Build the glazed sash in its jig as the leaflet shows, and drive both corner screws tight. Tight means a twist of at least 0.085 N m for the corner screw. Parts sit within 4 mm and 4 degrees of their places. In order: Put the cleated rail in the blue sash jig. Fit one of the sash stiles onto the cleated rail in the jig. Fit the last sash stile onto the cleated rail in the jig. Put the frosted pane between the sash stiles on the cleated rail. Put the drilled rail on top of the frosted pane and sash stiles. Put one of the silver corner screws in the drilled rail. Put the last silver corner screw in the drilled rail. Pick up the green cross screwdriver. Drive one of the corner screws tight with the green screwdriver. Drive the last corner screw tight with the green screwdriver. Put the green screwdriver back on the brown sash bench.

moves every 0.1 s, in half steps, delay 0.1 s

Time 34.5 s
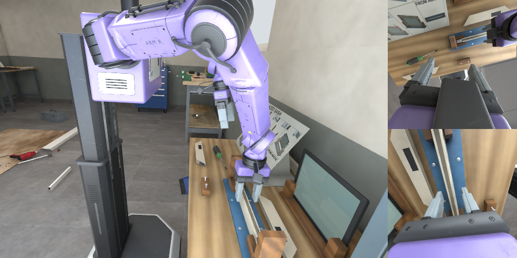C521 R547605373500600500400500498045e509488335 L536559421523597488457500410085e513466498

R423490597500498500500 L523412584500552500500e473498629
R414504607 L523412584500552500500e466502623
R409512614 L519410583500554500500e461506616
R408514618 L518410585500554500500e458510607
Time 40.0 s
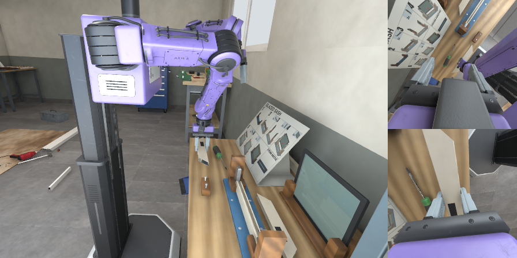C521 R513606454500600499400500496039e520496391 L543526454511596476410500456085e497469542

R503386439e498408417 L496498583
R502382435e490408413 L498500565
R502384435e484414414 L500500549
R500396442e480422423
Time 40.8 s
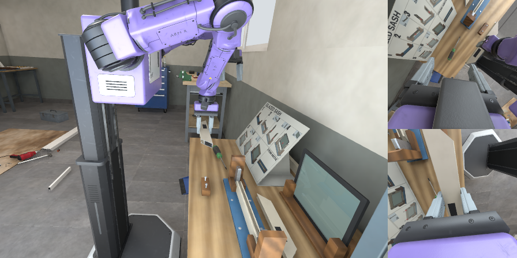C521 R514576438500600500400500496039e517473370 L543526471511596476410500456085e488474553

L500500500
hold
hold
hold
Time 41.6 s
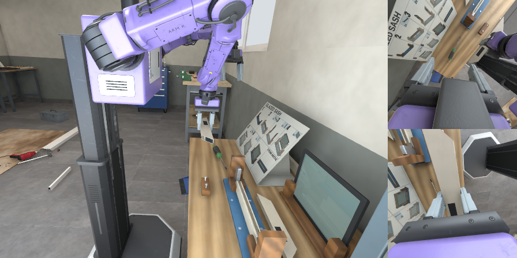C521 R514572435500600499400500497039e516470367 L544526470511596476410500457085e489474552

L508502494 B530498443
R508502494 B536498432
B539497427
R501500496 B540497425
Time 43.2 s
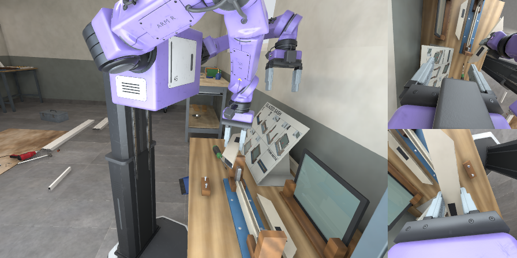C521 R537573397499600499407499536039e512470333 L578526417501596474400500496085e560474514

hold
hold
hold
hold
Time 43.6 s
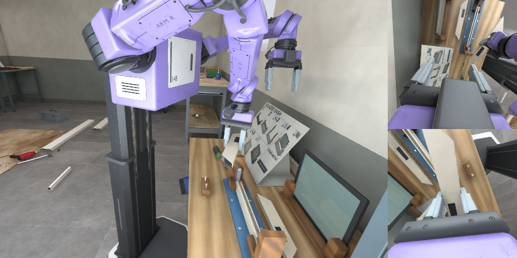C521 R537572397499600499407500536039e512470333 L578526417501596474400500495085e560474514

R504496493507498498500 L496500493499508498465
R507492487516496494500 L491498487499516494500
R513488479527492490500 L484494480498528489500
R517484471538488489500 L478492472497538487500
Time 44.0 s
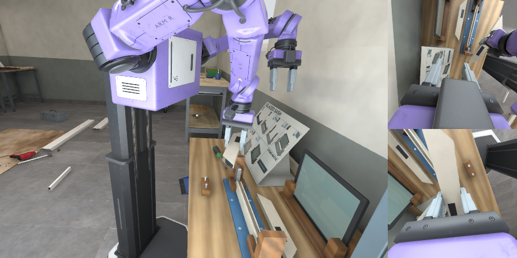C521 R538572396501600503406500535039e511470331 L577526417501596473400501499050e561474514

R521480466545486486500 L474490465496546485500
R524478462548486487500 L470490464496550483500
R524474461549484485500e405574392 L470490464496552483500
R524472459549484485500 L471490466496552483500
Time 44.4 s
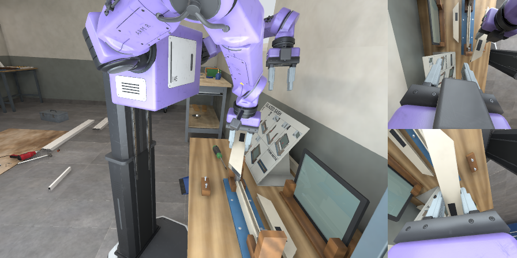C521 R541569391506597525404498528039e501476316 L574524412502596471403509522050e562473512

R523472458550484488500 L471490466494550482500e512506478
R521470456550486488500 L472490464494550482500e513510481
R519470455550486489500 L470492464495552480500
R520470453552486490500 L470490464495552480500
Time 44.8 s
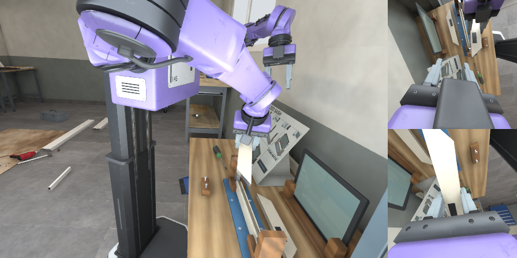C521 R544565385508587549402498520039e487488303 L569523407503595468413518546050e563473509

R520472453551484492500 L470490464496552483500
R522472454551484492500 L468490461496552483500
R522470454551484492500 L468492461496552483500
R522470454551486494500 L466492463494552482500
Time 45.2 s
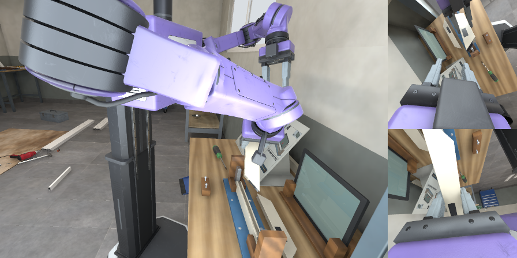C521 R547561378507571570401498511039e476498297 L565522401503594465430527566050e565474505

R519468455549486493500 L467492467494550482500
R518470459545488494500 L467490467494550482500e512512474
R514474466536490496500 L467488467494550482500
R510482476527494498500 L467488465496552483500
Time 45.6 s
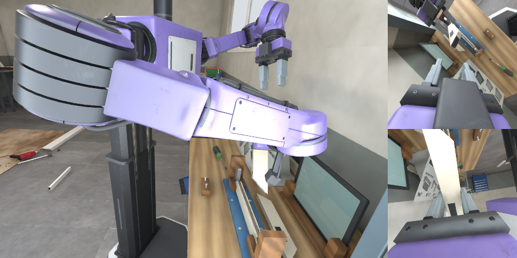C521 R550557372503551586400499504039e473504297 L560520396503593462453534581050e566474501

R508490485516496500500 L470490464496552483500
L472492464496552483500
L471494466496548483500
L475496469494544484500
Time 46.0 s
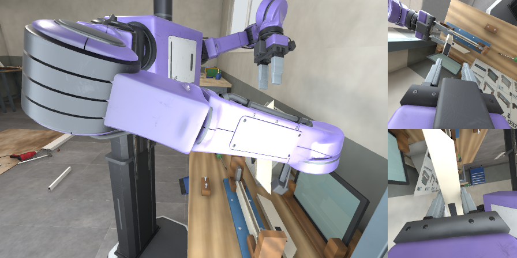C521 R551555369501543590400499502039e474507297 L556519391501592460479539590050e568475496

R500498502 L479508468495536486500
L485524468496526491500e512522468
L491534469498516493500
L495538476
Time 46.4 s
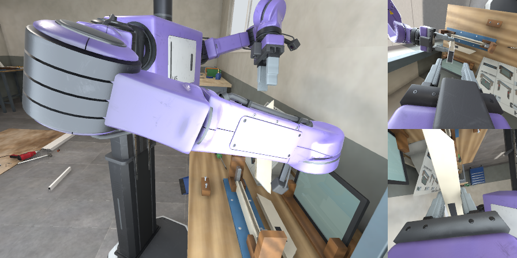C521 R551555369501543590400499501039e474507297 L552520386499591458498542591050e570476492

L497528485
L498518493
L499508498500500500500
hold
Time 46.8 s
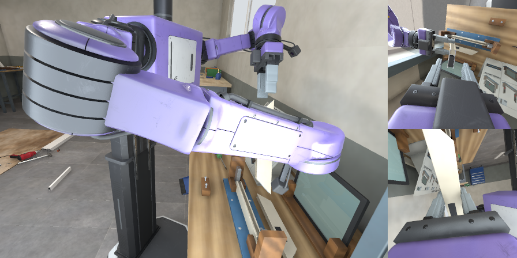C521 R551555369501543590400499502039e474507297 L552525383499591458501542591050e571479489

hold
L500500500
L500502500
L498514491
L497532479
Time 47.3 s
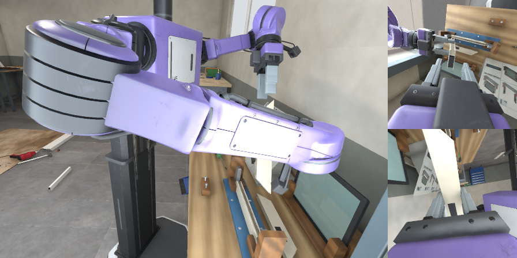C521 R551555369501543590400499502039e474507297 L552525383499591458501542591050e571479489

L496556466500502500500
L498574458e511536455
L498584456e511544453
L497584460e510542459
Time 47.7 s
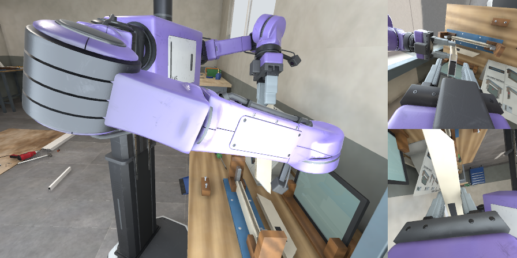C521 R551555369501543590400499502039e474507297 L552533378499591458502542591050e572482484

L497570468e507536465
L497552479e504530474
L497532487e502516484
Le501510494
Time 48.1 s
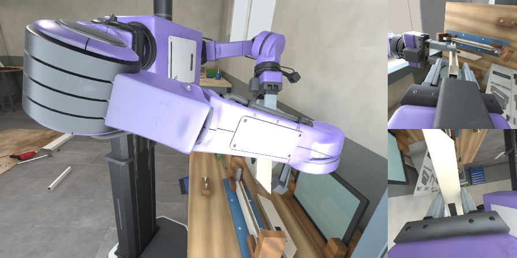C521 R551555369501543590400499502039e474507297 L551543374499591458502542591050e573487479

hold
hold
hold
L500500500500500498460
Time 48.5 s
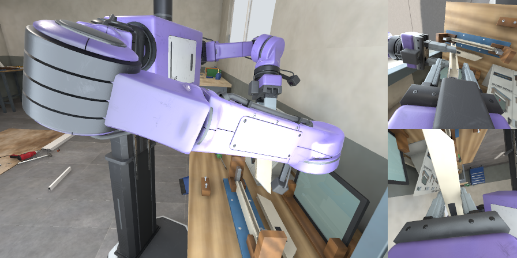C521 R551555369501543590400499502039e474507297 L551545373499591458502542591050e573489478

L500500500500500498460
L500500500500500500460
L500498500500500500478
hold
hold
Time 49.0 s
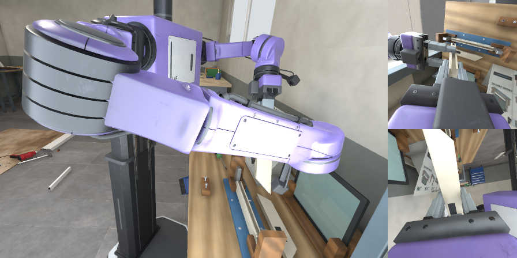C521 R551555369501543590400499501039e474507297 L551545373499591458502542591022e573488478

hold
hold
R500500500500500500531
hold
hold
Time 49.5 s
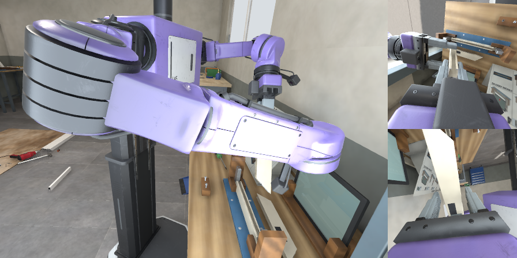C521 R551555369501543590400499501070e474507297 L551544373499591458502542591022e573488477

L500500502
R498496491
R498486475
R498474450 L499500504500496500500
R497464427 L500498508501488502500
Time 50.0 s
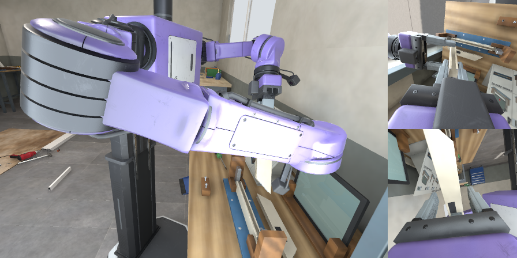C521 R551554368501543590400499502070e474507297 L551545373499591458502542591022e573488478

R495462412496500499515 L500496516505476505500
R493466410488498499500 L500494525506466508500
R490480415477498501500e477480492 L499494531510456511500e495470505
R487496427465498500500 L498496534510452511500e494468507
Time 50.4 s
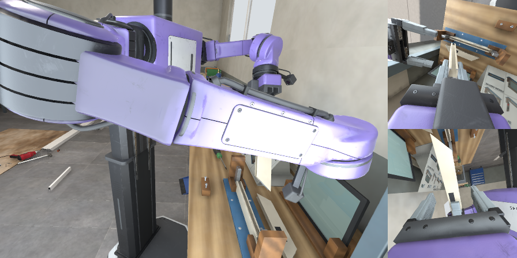C521 R550549355501546589400500502085e470504296 L551544375502592460490540591022e573486478

R485512437456498502500 L499498537512448511500e493466504
R484520440451496500500 L501496539512446511500e492466506
R483522442448496502500 L498496541512446511500
R484520440449496500500 L498496541512446511500
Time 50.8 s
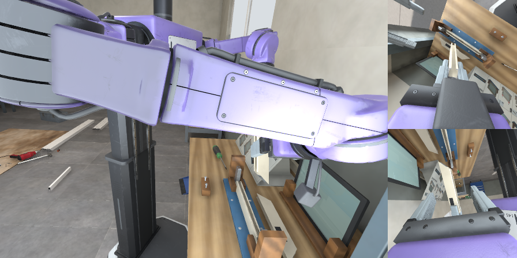C521 R548550346500563577400499500085e467500295 L551544381506594466465533587022e572482479

R485520443449498500500 L496498540512446511500
R484518447452498501500 L496498540512446511500
R486516455461498501500 L494498540511446513500
R490512467469498501500 L496498540511448513500e488470505
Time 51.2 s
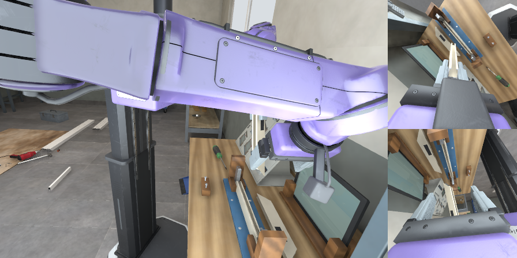C521 R546553337499581559400499499085e465497294 L551544387509596474440526576022e570476480

R493508478480498499500 L497498538511448513500e489474503
L497500538514448512500e489474502
L495500536514446512500e489472502
L496498534514446512500
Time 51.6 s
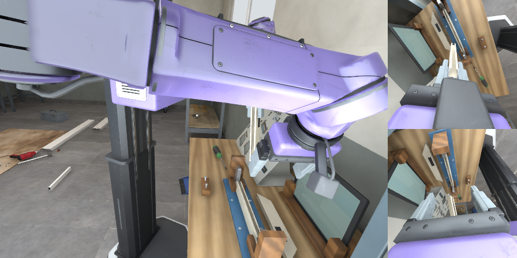C521 R545554334499587550400499498085e464495294 L550544392508598482420517558022e569471481

L493496535512446511500
R500500500 L493496535512446511500
L493498537512446511500
L495500538512446511500e489478510
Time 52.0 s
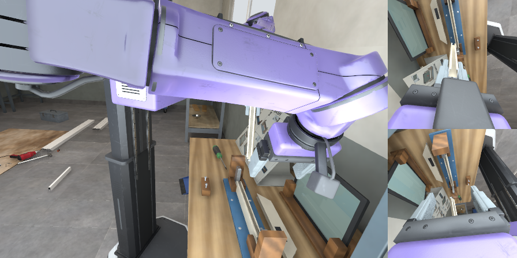C521 R545554334499587550400499498085e464495294 L550543398506599490407509534022e567467482

L497498536512450511500
L498498533510454511500
L497496528508460510500
L497498522506468508500
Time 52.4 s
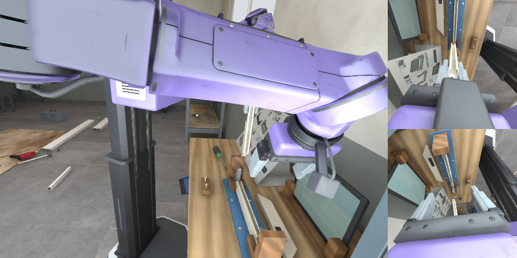C521 R545554334499587550400499498085e464495294 L549543403502600497401503510022e565464483

L497498514505478505500
hold
hold
hold
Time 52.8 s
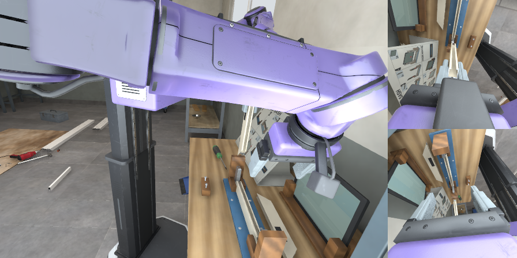C521 R545554334499587550400499498085e464495294 L549543405500600499400499498022e564462484

hold
L500508502
L500520502
L498532501
L498538500e512520493
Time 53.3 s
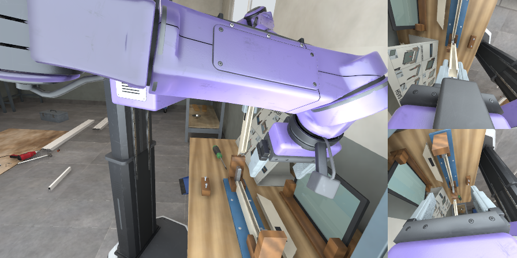C521 R545554334499587550400499498085e464495294 L549544405499600500400499498022e564462484

L498538500
L498534501
L498524501
L498514501
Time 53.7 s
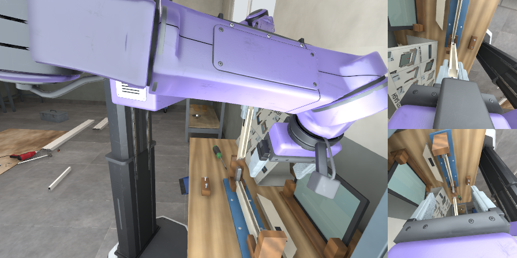C521 R545554334499587550400499498085e464495294 L549550405499600500400499498022e566465482

hold
hold
hold
L502506500
L503512503
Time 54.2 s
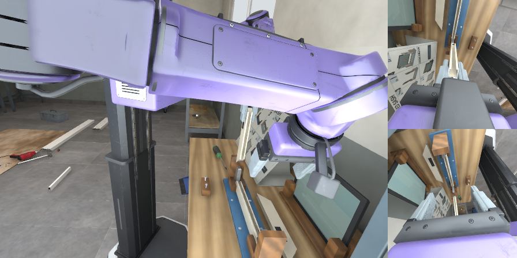C521 R545554334499587550400499498085e464495294 L548551405500600500400500498022e566466482

L503520503
L501526502
L500532500
L500536502
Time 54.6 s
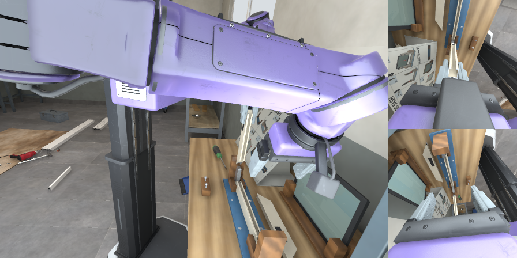C521 R545554334499587550400499498085e464495294 L549554405499600500400499498022e567467481

L500540502e510522492
L499544504e511526490
L499550504e511528488
L500554502e512528486
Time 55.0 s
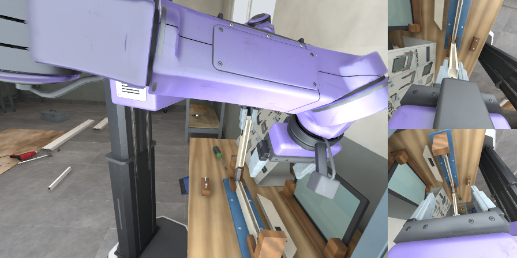C521 R545554334499587550400499498085e464495294 L549559405499600499400499498022e568469480

L499558504e512530484
L499558504e511532482
L499554504
L499548504
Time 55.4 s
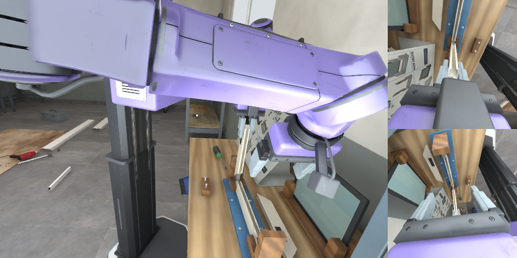C521 R545554334499587550400499498085e464495294 L549568406500600499400499498022e570474478

L501540502
L501534502
L501524502
hold
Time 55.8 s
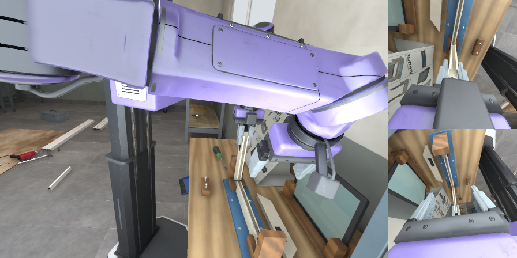C521 R545554333499587550400499498085e464495294 L549574406499600499400499498022e571477476

L500506502500500498500
hold
hold
hold
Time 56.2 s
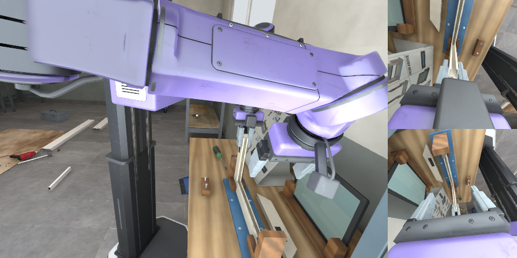C521 R545554334499587550400499498085e464495294 L549575405500600499400500498022e571478475

L501504504500500500528
hold
hold
hold
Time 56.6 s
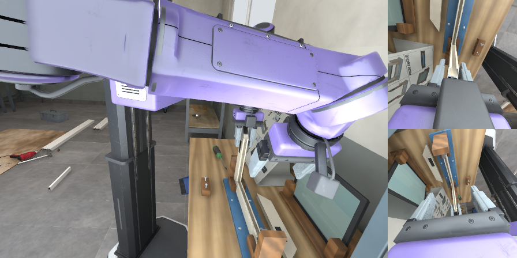C521 R545554334499587550400499498085e464495294 L549576406500600500400500498050e571478475

L500496500
L500480500
L500458498e495480513
L503430497e490466522
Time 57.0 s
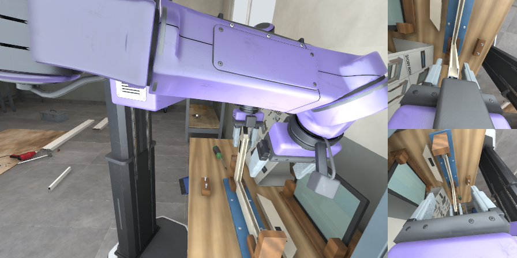C521 R545554334499587550400499498085e464495294 L549576406500600499400500498050e571478475

L506408491e486458523
L515410481
L523424466
L534460444
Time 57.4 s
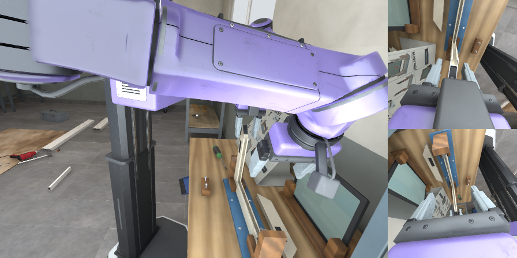C521 R545554334499587550400499498085e464495294 L550564405500600499400500498050e569472479

L545496426
L555532408e507540421
L562558396e506558407
L564572390e504574400
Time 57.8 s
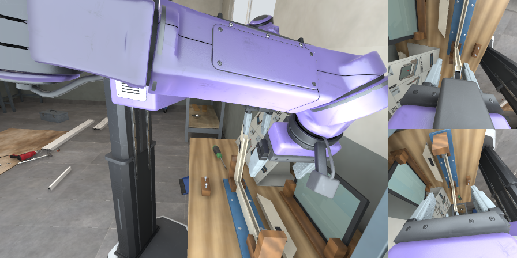C521 R545554334499587550400499498085e464495294 L555561396500600500400500498050e569472472

L565580386e496584396
L562586389
L559594395498500500512
L550608405
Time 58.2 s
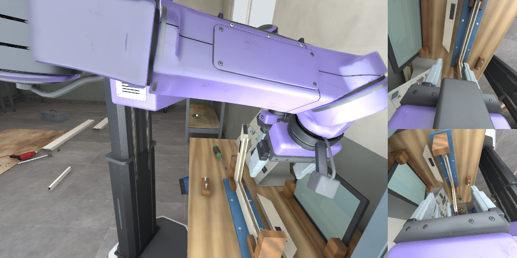C521 R545554334499587550400499498085e464495294 L565571380499600500400499498050e569483457

L540620419
L525634440e462612427
L515638463e464610446
L508632483
